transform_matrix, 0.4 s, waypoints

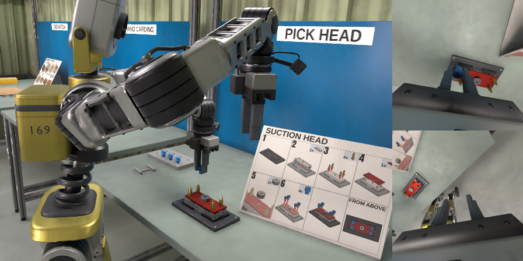R 379 -278 373, 0 -1 -100, 0 -100 1, 40. L 376 156 117, -1 0 -100, 52 -85 -1, 22. Base. Camera 133 -929 563, 19 94 -27, 98 -19 3
right matrix: 1.000 0.005 0.002 0.379 0.005 -1.000 -0.005 -0.278 0.002 0.005 -1.000 0.373; gripper: 0.040
left matrix: 0.851 0.525 -0.008 0.376 0.525 -0.851 0.001 0.156 -0.006 -0.005 -1.000 0.117; gripper: 0.022
base: 0.000 0.000 0.000

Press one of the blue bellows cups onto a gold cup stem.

right matrix: 1.000 0.004 0.002 0.379 0.004 -1.000 -0.004 -0.278 0.002 0.004 -1.000 0.372
left matrix: 0.862 0.507 -0.004 0.402 0.507 -0.862 -0.003 0.058 -0.005 0.000 -1.000 0.117; gripper: 0.000
